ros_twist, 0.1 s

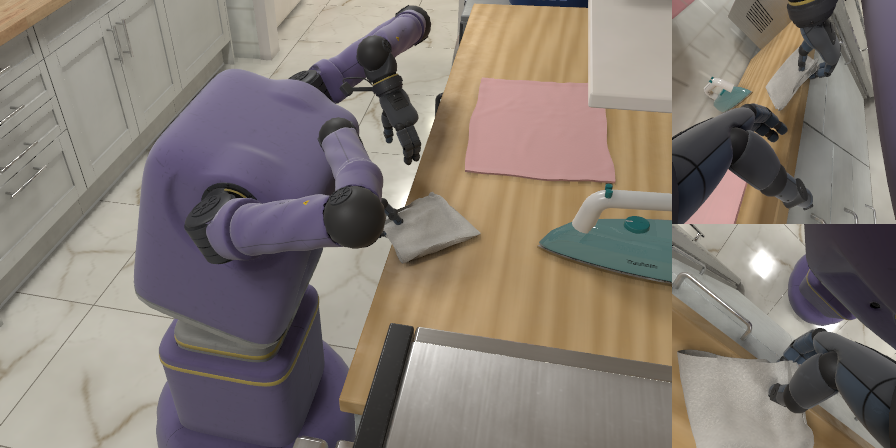R 419 -89 900, 87 -3 -49, -49 2 -87, 13, tips 17 26 105, 26 54 106, 7 54 106. L 392 119 946, 7 8 -99, -69 73 1, 75, tips 17 5 106, 26 -86 107, 7 -86 107. Camera 656 -1144 1730, -25 76 -61, 96 27 -6

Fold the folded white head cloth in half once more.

right_twist: {linear: {x: -0.001, y: 0.000, z: 0.027}, angular: {x: -0.01, y: 0.25, z: 0.00}}
right_gripper: {position: 0.013}
right_thumb: {thumb_x: -0.010, thumb_y: 0.009, thumb_z: 0.001}
right_index: {index_x: 0.000, index_y: 0.000, index_z: 0.000}
right_middle: {middle_x: 0.000, middle_y: -0.011, middle_z: -0.006}
left_twist: {linear: {x: 0.000, y: 0.000, z: 0.000}, angular: {x: 0.00, y: 0.00, z: 0.00}}
left_gripper: {position: 0.075}
left_thumb: {thumb_x: 0.000, thumb_y: 0.000, thumb_z: 0.000}
left_index: {index_x: 0.000, index_y: 0.000, index_z: 0.000}
left_middle: {middle_x: 0.000, middle_y: 0.000, middle_z: 0.000}
